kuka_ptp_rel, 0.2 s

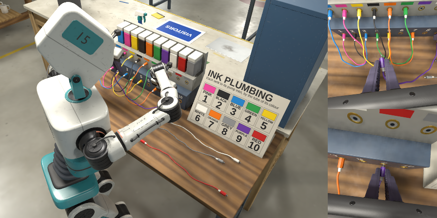R joints 101 -2 -100 72 -94 70 -126, 556 101 60, 35 14 -93, 37 -93 0, 13. L joints 145 62 -107 133 -73 100 -84, 350 283 209, 33 19 -93, 50 -87 0, 13. Torso joints 328. Base. Camera -88 -870 1071, 39 62 -69, 86 -51 3

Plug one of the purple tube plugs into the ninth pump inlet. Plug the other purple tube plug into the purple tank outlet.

R: PTP_REL {A1 -0.18, A2 -0.69, A3 0.16, A4 -1.69, A5 0.26, A6 0.09, A7 -1.06}
R: GRIP(0.0)
L: PTP_REL {A1 -0.04, A2 0.02, A3 -0.03, A4 -0.03, A5 -0.05, A6 -0.01, A7 -0.05}
L: GRIP(0.0)
